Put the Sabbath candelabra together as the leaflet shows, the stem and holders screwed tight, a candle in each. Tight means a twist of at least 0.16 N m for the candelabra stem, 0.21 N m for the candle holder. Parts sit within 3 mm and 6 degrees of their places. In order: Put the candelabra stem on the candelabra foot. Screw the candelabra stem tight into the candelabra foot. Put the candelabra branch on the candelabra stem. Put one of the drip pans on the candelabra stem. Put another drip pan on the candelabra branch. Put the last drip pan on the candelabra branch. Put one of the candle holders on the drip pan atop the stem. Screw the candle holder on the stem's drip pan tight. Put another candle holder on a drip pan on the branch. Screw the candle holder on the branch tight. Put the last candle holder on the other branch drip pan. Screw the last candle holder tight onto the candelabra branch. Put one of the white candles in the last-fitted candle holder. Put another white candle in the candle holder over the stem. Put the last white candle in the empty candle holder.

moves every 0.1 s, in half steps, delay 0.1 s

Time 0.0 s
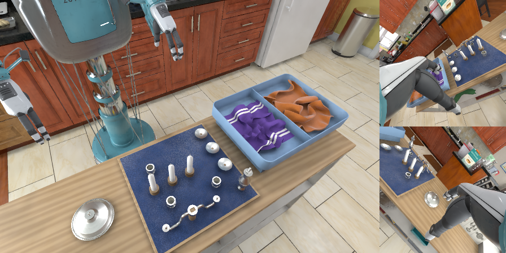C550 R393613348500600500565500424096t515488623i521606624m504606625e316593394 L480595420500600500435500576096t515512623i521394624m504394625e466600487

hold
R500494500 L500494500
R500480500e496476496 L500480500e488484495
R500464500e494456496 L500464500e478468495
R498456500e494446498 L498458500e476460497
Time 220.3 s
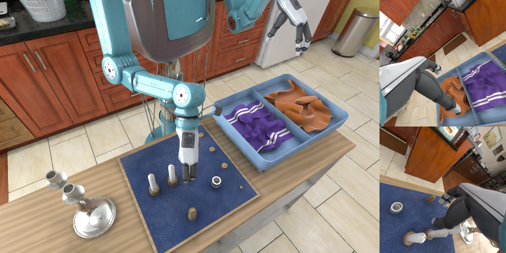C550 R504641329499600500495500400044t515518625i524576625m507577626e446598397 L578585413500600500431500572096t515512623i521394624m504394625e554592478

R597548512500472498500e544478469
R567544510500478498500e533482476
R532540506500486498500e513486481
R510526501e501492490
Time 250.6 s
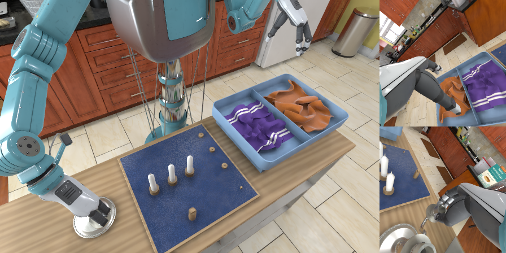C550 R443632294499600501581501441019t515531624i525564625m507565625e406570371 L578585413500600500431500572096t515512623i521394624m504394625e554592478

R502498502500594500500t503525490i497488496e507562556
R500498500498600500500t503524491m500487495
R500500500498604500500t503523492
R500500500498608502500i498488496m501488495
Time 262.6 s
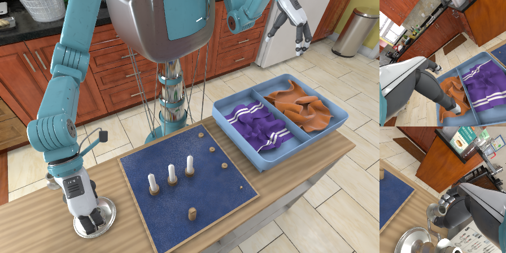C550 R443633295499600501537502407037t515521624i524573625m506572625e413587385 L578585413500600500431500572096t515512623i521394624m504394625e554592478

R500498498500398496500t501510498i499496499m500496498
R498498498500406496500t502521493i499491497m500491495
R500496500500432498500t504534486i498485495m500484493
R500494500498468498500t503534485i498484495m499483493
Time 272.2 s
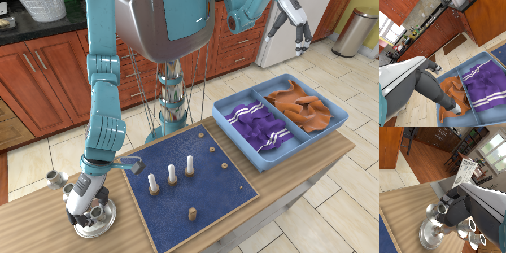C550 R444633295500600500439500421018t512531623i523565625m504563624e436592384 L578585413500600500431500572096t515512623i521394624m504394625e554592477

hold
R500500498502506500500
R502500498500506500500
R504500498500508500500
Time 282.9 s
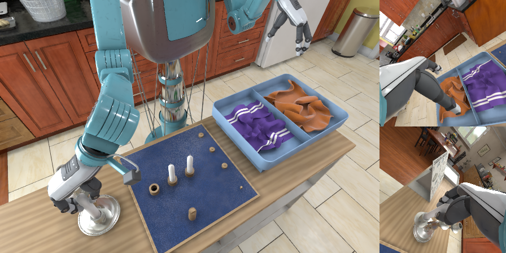C550 R444612293497600500410497457011t515534623i524560625m507560625e450582373 L578585413500600500431500572096t515512623i521394624m504394625e554592477

R498510500
R498508500
R498508500
R500510500
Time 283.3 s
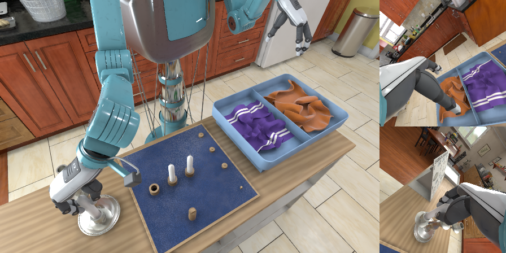C550 R444614293497600500410497457011t515534623i524560625m507560625e450583373 L578585413500600500431500572096t515512623i521394624m504394625e554592477

R500510500
R500510500
R500510500
R500508500
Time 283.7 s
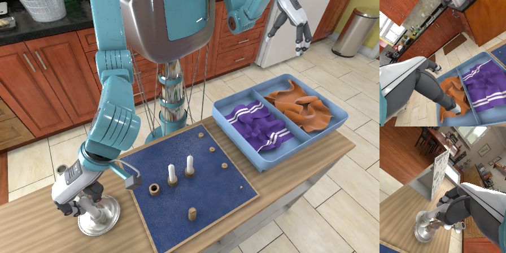C550 R444616293497600500410497457011t515534623i524560625m507560625e450583373 L578585413500600500431500572096t515512623i521394624m504394625e554592477

R500508500
R500508500
R500500500
hold
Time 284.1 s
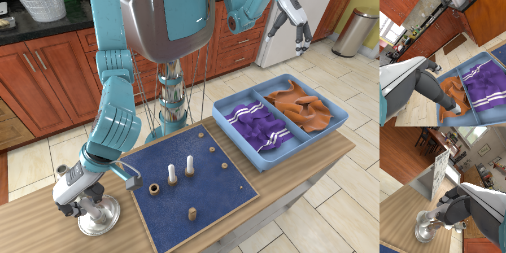C550 R444617293497600500410497457011t515534623i524560625m507560625e450583374 L578585414500600500431500572096t515512623i521394624m504394625e554592477

hold
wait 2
R500500500
Rt501512496i498494498m499494497
Rt500503499i500498499m500498499
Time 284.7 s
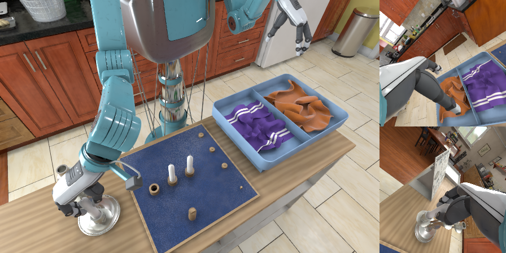C550 R444617293497600500410497457011t515534623i524560625m507560625e450583374 L578585413500600500431500572096t515512623i521394624m504394625e554592477

Rt500499500i500501500m500501500
Rt500499500i500501500m501502500
Rt500498500i500502500m500502500
Rt500498500i500502500m500502500
Rt500493500i500507500m500508500
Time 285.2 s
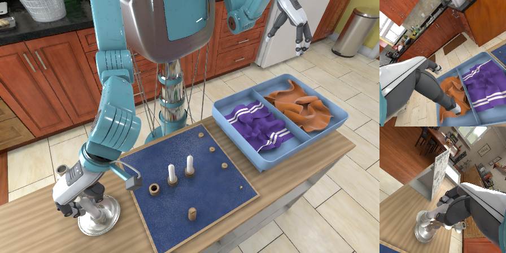C550 R444617293497600500410497457016t515532624i524563625m507563625e450583374 L578585413500600500431500572096t515512623i521394624m504394625e554592477

Rt500491500i500509500m500510500
Rm500508500
Ri499504500
hold
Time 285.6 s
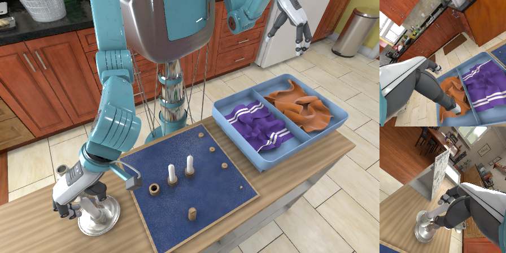C550 R444617293497600500410497457032t515524624i525571625m507571625e450583374 L578585413500600500431500572096t515512623i521394624m504394625e554592477

hold
Rt500499501
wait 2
R502474502
R502444502
R500420500500498498500
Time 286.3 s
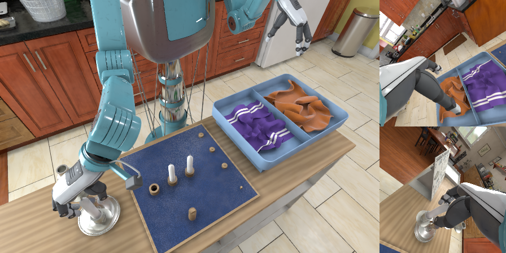C550 R444615293497600500410497457036t515522625i523572625m507572625e450583373 L578585413500600500431500572096t515512623i521394624m504394625e554592477

R506412504502494496500
R535424516502480496500
R570450532500464496500
R597484546500450498500
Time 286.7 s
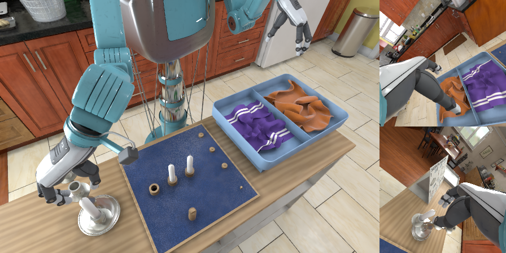C550 R446600294499600500411499454036t515522625i523572625m507572625e451580371 L578585413500600500431500572096t515512623i521394624m504394625e554592477

R608510555502444500500
R598536560502442500500
R584556565500442498500
R567574572500438498500
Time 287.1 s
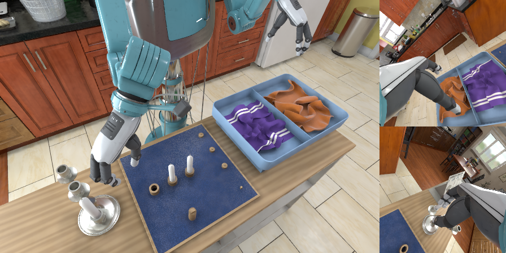C550 R468599305499600500438499421036t515522625i524572625m507572625e454588381 L578585413500600500431500572096t515512623i521394624m504394625e554592477

R553584577500438500500e436550572
R541594578502438500500e410540566
R531600576502440500500e412530568
R527598576502444498500e426522571
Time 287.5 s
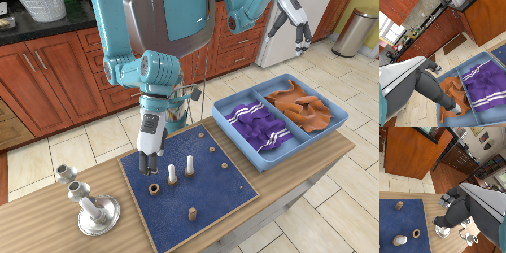C550 R480616321499600499479499402036t515522625i523572625m507572625e443599396 L578585413500600500431500572096t515512623i521394624m504394625e554592477

R524590571502450498500e436514562
R517574549500464498500e454506541
R509558523500480500500
R502532506500492500500
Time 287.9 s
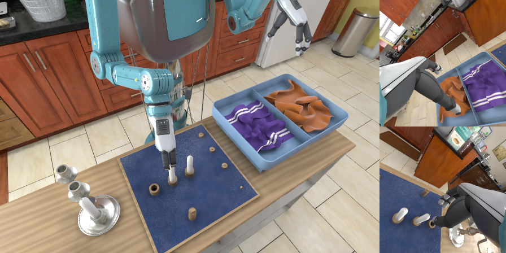C550 R485634336500600500514500401036t515522625i523572625m507572625e430602409 L578585414500600500431500572096t515512623i521394624m504394625e554592477

hold
hold
R500500500
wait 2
R500522498
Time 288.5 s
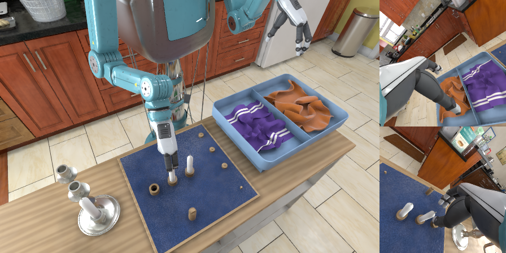C550 R486638336500600500518500402036t515522625i523572625m507572625e428602410 L578585413500600500431500572096t515512623i521394624m504394625e554592477

R500546496502500498500
R500562498
R500566500t500503500i500498500m500497500
R500556502t501505499i500499500m500498500
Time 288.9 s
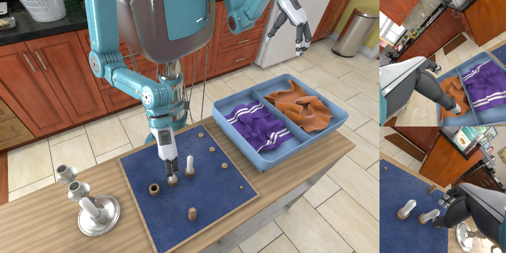C550 R486646336500600501518501402036t515522625i523572625m507572625e429602411 L578585413500600500431500572096t515512623i521394624m504394625e554592477

R500538500t502518496i499493499m499492498
R500520498t500501500i500500501m499500500
Rt501512497i500494499m500494498
Rt499492502i501501501m500502501
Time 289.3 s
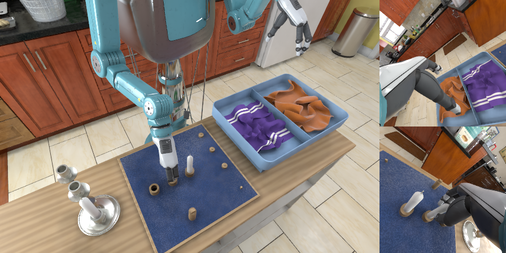C550 R486655336500600501518501402020t516533623i523568625m506567624e430603412 L578585413500600500431500572096t515512623i521394624m504394625e554592477

Rt499498501i501498500m500499501
Rt499498502i500497501m500498502
Rt500503501i500495500
Rt500504500i500495500m500495500
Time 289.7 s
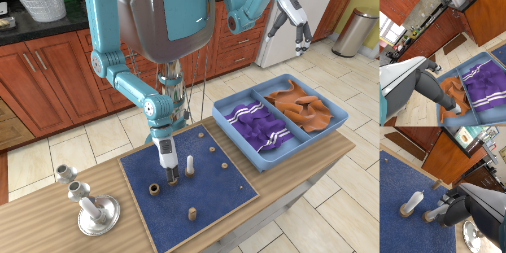C550 R486655336501600501518500402024t515529624i524567625m506567625e430603412 L578585413500600500431500572096t515512623i521394624m504394625e554592477

Rt500501500i500499500m500499500
Rt501512496i499494498m500494497
Rt502525490i498487495m499488494
Rt502523491i498488496m499489495
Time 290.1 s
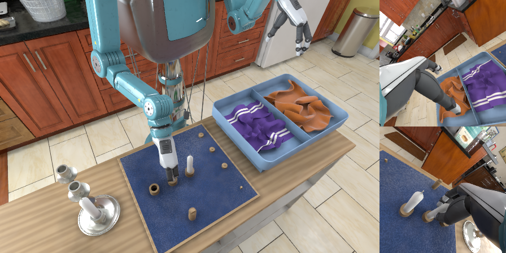C550 R486655336501600501518500402016t515532625i524563626m506563626e430603412 L578585413500600500431500572096t515512623i521394624m504394625e554592477

Rt503523491i498487496m500489496
Rt503525489i497486495m500488495
Rt503526489
Rt503525490
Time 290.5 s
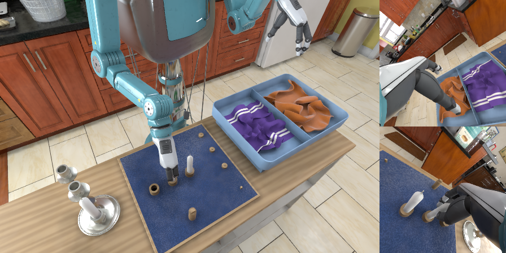C550 R486655336501600501518500402011t515535623i524561625m506561624e430603412 L578585413500600500431500572096t515512623i521394624m504394625e554592477

Rt503523490i498487495m500489495
Rt503522492i499488496m500490496
Rt503520492i499489496
Rt502518493m499491496
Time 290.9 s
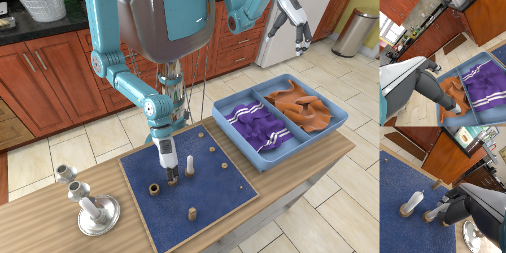C550 R486655336501600501518500402011t515535624i524561625m506561625e430603412 L578585413500600500431500572096t515512623i521394624m504394625e554592477

Rt502516494i498491497m499492497
R500496500t502515495
R500478500
R498458500t502516494
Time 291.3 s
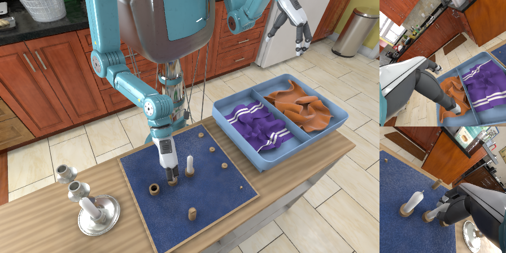C550 R486655336501600501518500402011t515535624i524561625m506561625e430603412 L578585413500600500431500572096t515512623i521394624m504394625e554592477

R488444497
R475436490
R452432475500510502500
R430432464500522502500t502519493i498489496m500491496
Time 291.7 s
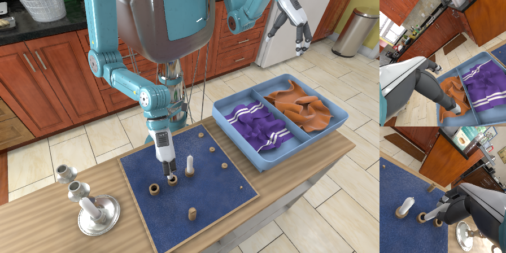C550 R484646335501600500518500402011t515535624i524561625m506561625e427602410 L578585413500600500431500572096t515512623i521394624m504394625e554592477

R417430459500526500500t502520492e470488476
R415428459500524500500m500490496
R413428457500522500500i497489496
R413430459500522502500
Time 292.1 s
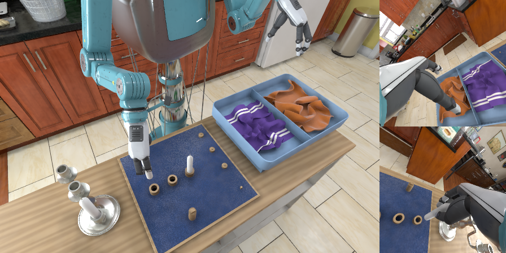C550 R467629327501600500502500400010t515535624i525560625m506561625e421600406 L578585413500600500431500572096t515512623i521394624m504394625e554592477

R413430459500522502500
R413430457500522500500
R411430455500522500500
R411430457500524502500
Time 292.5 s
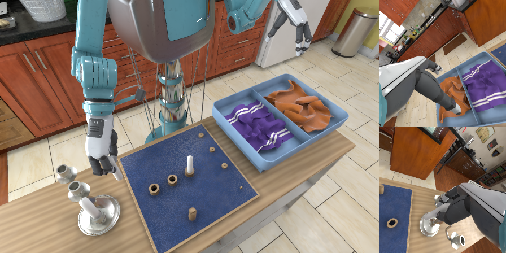C550 R451616319500600500488500401011t515535624i524561625m506561625e416596399 L578585413500600500431500572096t515512623i521394624m504394625e554592477

R415432457500522502500
R425442461500520500500
R448476475500514500500
R475512490500508502500
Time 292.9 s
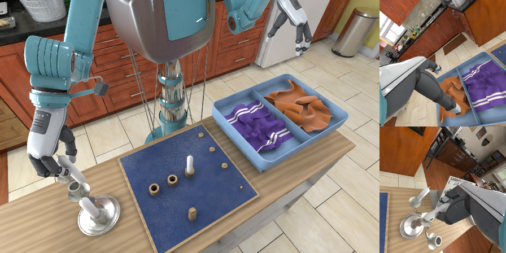C550 R431600309501600500470500405011t515535624i524561625m506561625e413590389 L578585413500600500431500572096t515512623i521394624m504394625e554592477

R492520498
hold
hold
hold
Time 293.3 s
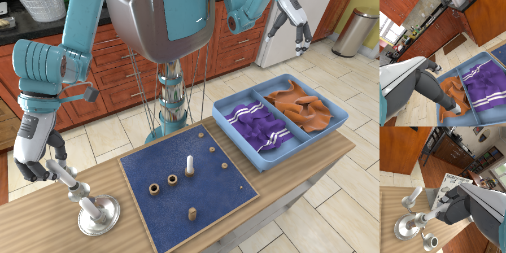C550 R428602308500600500467500406011t515535624i524561625m506561625e412590390 L578585413500600500431500572096t515512623i521394624m504394625e554592477

hold
R500502500496500500500
R500504502492500500500
R498506504492500500500
R498510504
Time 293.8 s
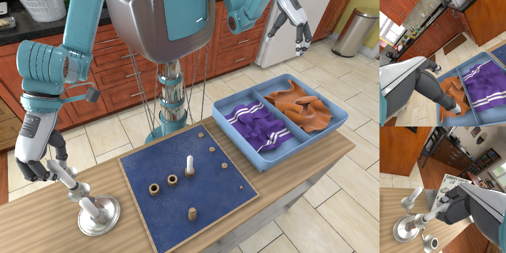C550 R428603308500600497467497406011t515535624i524561625m506561625e412591391 L578585413500600500431500572096t515512623i521394624m504394625e554592477

R500510502
R500510500t502519493
R500510500
R500510500
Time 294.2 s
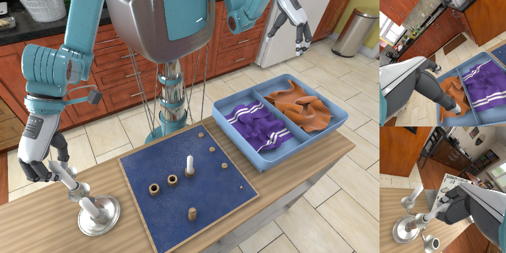C550 R428605308500600496467496406011t515535624i524561625m506561625e412592393 L578585413500600500431500572096t515512623i521394624m504394625e554592477

R500510500
R500510500
R500510500
R500510500
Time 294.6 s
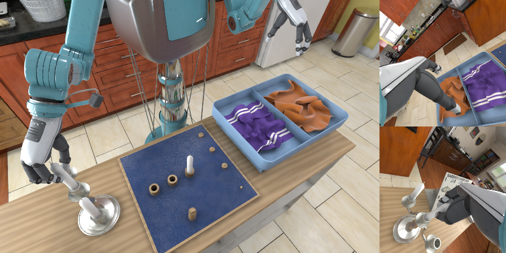C550 R428607308500600496467496406011t515535624i524561625m506561625e412592394 L578585413500600500431500572096t515512623i521394624m504394625e554592477

R500508500e494500504
R500508500e494500504
R500508500e496500504
R500510500
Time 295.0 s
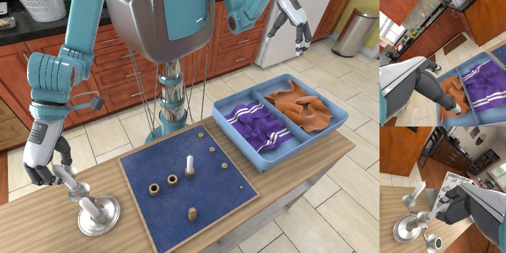C550 R428609308500600496467496406011t515535624i524561625m506561625e412592395 L578585413500600500431500572096t515512623i521394624m504394625e554592477

R500510500
R500510500
R500510500t502518494m500491496
R500508500
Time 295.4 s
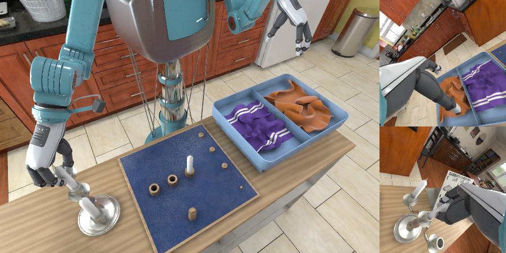C550 R428611308500600496467496406011t515535624i524561625m506561625e412593396 L578585413500600500431500572096t515512623i521394624m504394625e554592477

R500500500
hold
hold
hold
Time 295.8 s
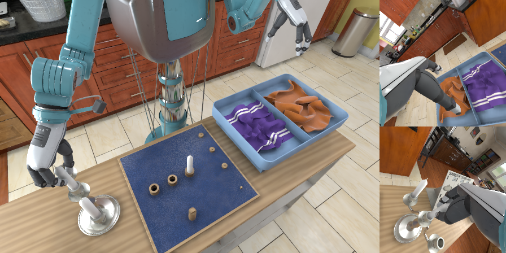C550 R428611308500600496467496406011t515535624i524561625m506561625e412593396 L578585413500600500431500572096t515512623i521394624m504394625e554592477

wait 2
Rt502517494i498490497m500492496
Rt501508497i499495498m500496498
Rt500499500i500501500m500500501
Rm500501500
Rt500499500i500502500m500502500
Rt500499500i500502500m500502500
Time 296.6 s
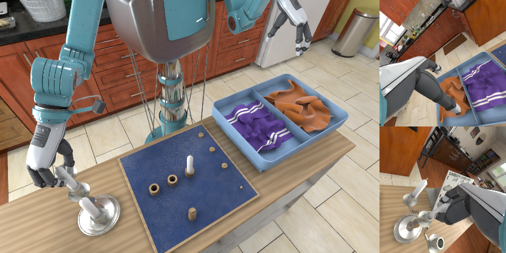C550 R428611308500600496467496406014t515533624i524562625m506562625e412593396 L578585413500600500431500572096t515512623i521394624m504394625e554592477

Rt500497500i500503500m500504500
Rt500489500i500509500m500510500
Rm500508500
hold
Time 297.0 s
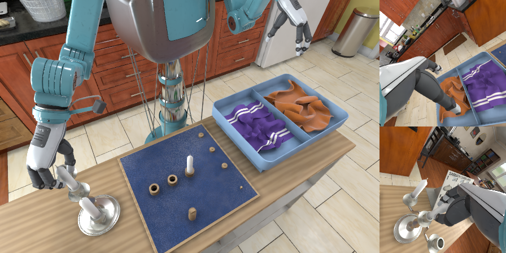C550 R428611308500600496467496406022t515529624i524566625m506566625e412593396 L578585413500600500431500572096t515512623i521394624m504394625e554592477

Rt500497500m501502500
hold
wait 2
R500476500
R500448502
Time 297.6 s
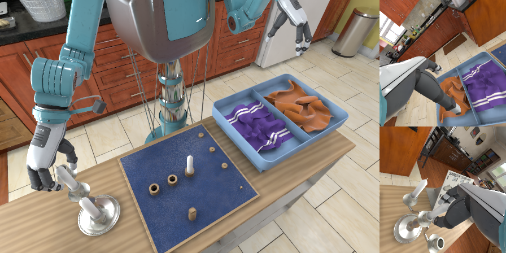C550 R428611308500600496467496406036t515521624i524572625m507572625e412593396 L578585413500600500431500572096t515512623i521394624m504394625e554592477

R500424500502500500500
R504416500504496500500
R534422504506488500500
R571438508506478500500
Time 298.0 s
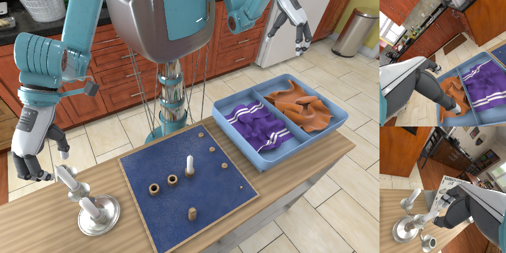C550 R428597308500600497468497405036t515521624i524572625m507572625e411589389 L578585413500600500431500572096t515512623i521394624m504394625e554592477

R601466514504470500500
R615494519502464500500
R618516525502464500500
R616530529502466500500
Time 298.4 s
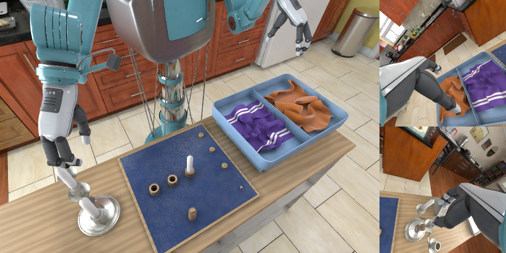C550 R447589311500600500488499401036t515521624i524572625m507572625e417586382 L578585413500600500431500572096t515512623i521394624m504394625e554592477

R608542535500464498500
R601552542500462498500e516522525
R589566549500462498500
R581576553500462498500
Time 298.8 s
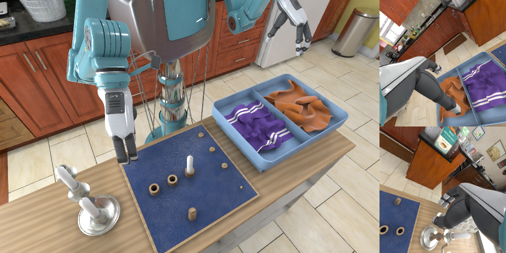C550 R470598319499600500514500401036t515521624i524572625m507572625e423590384 L578585413500600500431500572096t515512623i521394624m504394625e554592477

R574582558500462498500
R568584560500464500500
R564586560500466500500
R562586560502466498500
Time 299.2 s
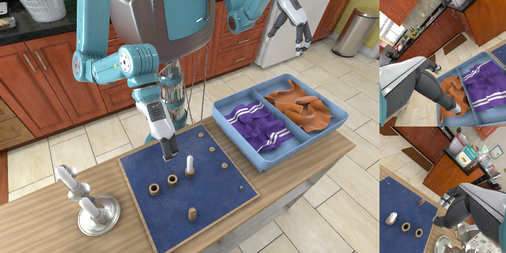C550 R485612329500600500537500407036t515521624i524572625m507572625e423595393 L578585413500600500431500572096t515512623i521394624m504394625e554592477

R560584556502466498500
R553576551500470498500
R536562534500480500500
R517548517500488500500
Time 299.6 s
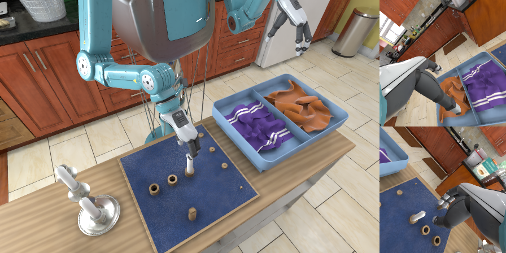C550 R498630341500600500559501419036t515521624i524572625m507572625e424598400 L578585413500600500431500572096t515512623i521394624m504394625e554592477

R504526504
R500510502
hold
hold
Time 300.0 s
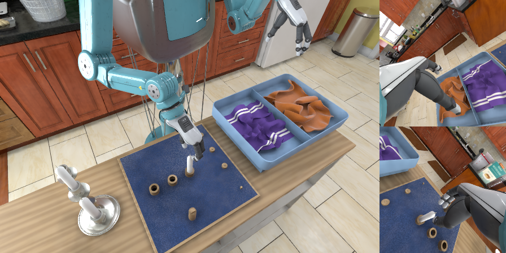C550 R501638345500600500565500424036t515521624i524572625m507572625e424599401 L578585413500600500431500572096t515512623i521394624m504394625e554592477

hold
R500522498
R500546498
R500562500
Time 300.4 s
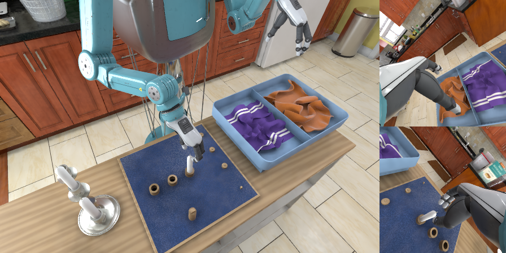C550 R501642345500600500565500424036t515521624i524572625m507572625e424599402 L578585413500600500431500572096t515512623i521394624m504394625e554592477

R500564500t500503500i500498500m500497500
R500554498t501505500m500498500
R500538498t502518496i499492498m499492497
R500518500t500501500i500500501m500499500
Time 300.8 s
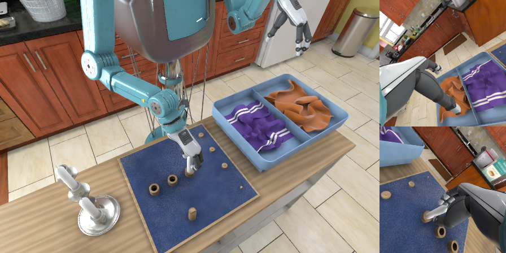C550 R501653344500600500565501424032t515524624i524571625m507571625e426600404 L578585413500600500431500572096t515512623i521394624m504394625e554592477

Rt501512497i499494499m500493498
Rt499492502i501502501m500502502
Rt499497501i501498500m500500501
Rt499498502i501497501m500498502
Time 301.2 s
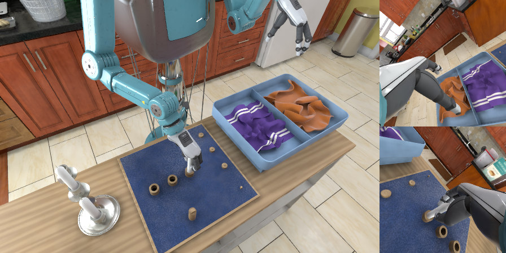C550 R501655344500600500565500424021t516531623i523567625m506566625e426600404 L578585413500600500431500572096t515512623i521394624m504394625e554592477

Rm500496500
Rt500504500i500495500m500495500
Rt500507499i499496499m500496499
Rt502522492i498489496m499489495
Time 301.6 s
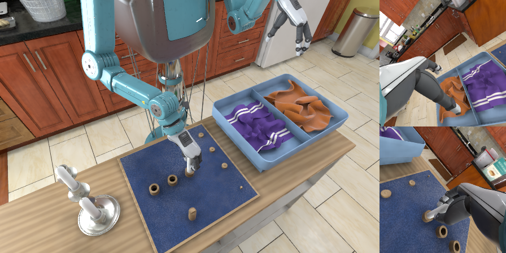C550 R501655344500600500565500424016t515531624i524562626m506563625e426600404 L578585413500600500431500572096t515512623i521394624m504394625e554592477

Rt500502499i500498499m500498499
Rt502515495i499491498m500492497
Rt503528487i497484494m500486493
Rt505537481i496481492m499482491
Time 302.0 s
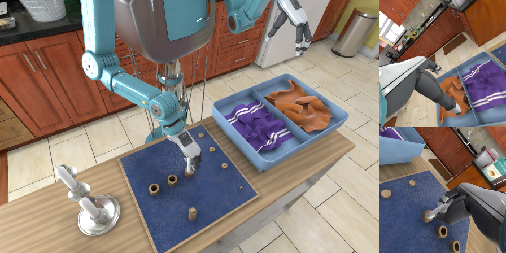C550 R501655344500600500565500424013t515533624i524561625m506561625e426600404 L578585413500600500431500572096t515512623i521394624m504394625e554592477

Rt505534483i497483493m499484492
Rt504532485
Rt504529487i498484494m498485493
Rt503525489i497487495m498487494
